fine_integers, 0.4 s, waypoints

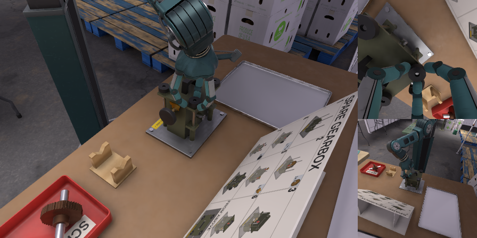R 255 -432 162, 0 0 -100, -50 -87 0, 31, tips 0 -23 153, 20 11 153, -22 13 154. Base. Camera 120 -893 571, 14 69 -70, 98 -19 1
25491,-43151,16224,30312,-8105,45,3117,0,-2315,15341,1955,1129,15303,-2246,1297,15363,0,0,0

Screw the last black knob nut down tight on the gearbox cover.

25572,-43110,16108,30153,-8695,42,933,0,45,14074,-761,-459,13500,628,-375,13558,24,3,5
